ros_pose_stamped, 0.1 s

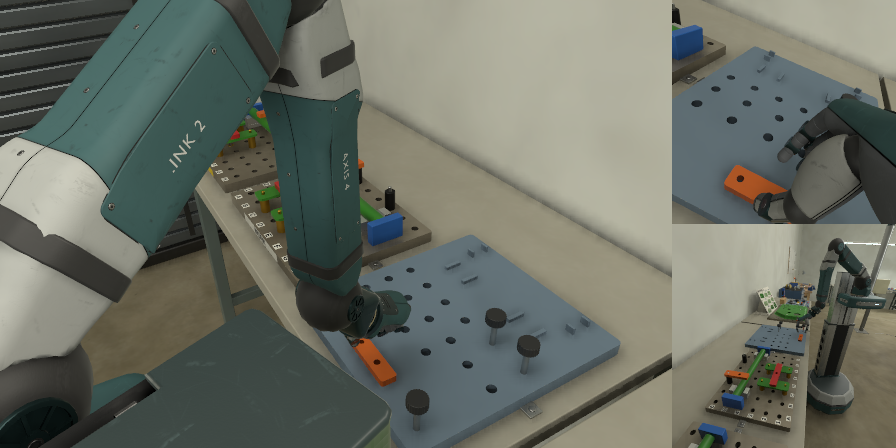R 179 -447 937, 39 -8 -92, -31 -95 -5, 24, tips 15 20 124, 15 74 125, 6 44 74. Base. Camera -231 -10 1529, 62 -57 -54, -71 -71 -6
pose: {position: {x: 0.1794, y: -0.4474, z: 0.9372}, orientation: {x: 0.967, y: -0.158, z: 0.201, w: 0.009}}
gripper: {position: 0.0239}
thumb: {thumb_x: 0.0152, thumb_y: 0.0198, thumb_z: 0.1242}
index: {index_x: 0.0153, index_y: 0.0738, index_z: 0.1252}
middle: {middle_x: 0.0063, middle_y: 0.0435, middle_z: 0.0744}
base: {forward: 0.0000, left: 0.0000, turn_left: 0.000}

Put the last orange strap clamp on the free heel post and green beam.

pose: {position: {x: 0.1766, y: -0.4461, z: 0.9372}, orientation: {x: 0.965, y: -0.165, z: 0.204, w: 0.008}}
gripper: {position: 0.0241}
thumb: {thumb_x: 0.0154, thumb_y: 0.0202, thumb_z: 0.1242}
index: {index_x: 0.0146, index_y: 0.0736, index_z: 0.1251}
middle: {middle_x: 0.0055, middle_y: 0.0436, middle_z: 0.0740}
